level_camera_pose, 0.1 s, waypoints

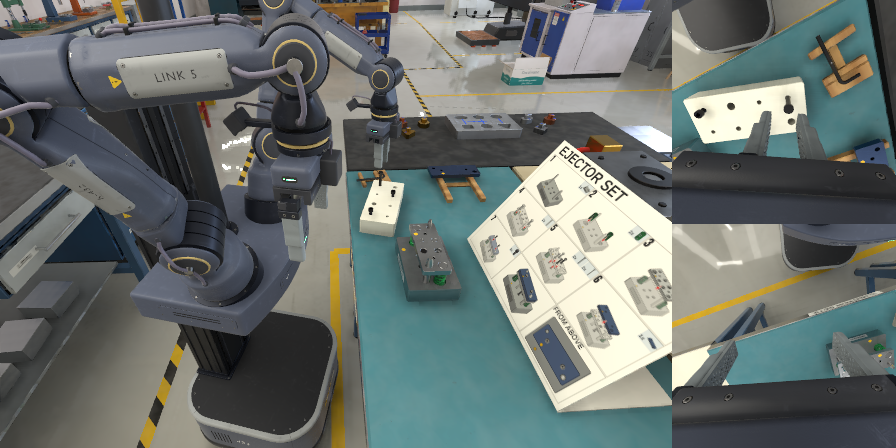R -44 309 394, 0 100 0, 22 0 97, 110. L 114 461 867, 0 100 -1, 49 0 87, 28. Base. Camera 589, -1 62 79, 100 2 0
R489577348500600500522500597110 L528615467500600499549500587028 B500500500

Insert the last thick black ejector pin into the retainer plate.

L528616468500600500548500588028
